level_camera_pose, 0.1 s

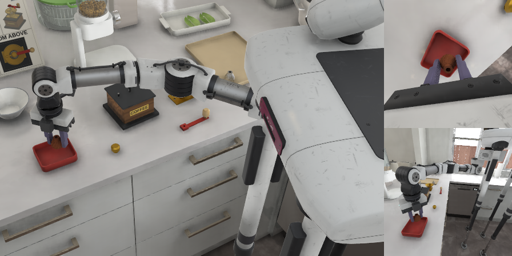R -350 1049 1022, 0 100 1, 96 0 -27, 36. Camera 1116, 3 69 72, 100 -5 0
R413762505500600501596500473036

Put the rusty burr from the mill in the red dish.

R412763505500600500597500474000
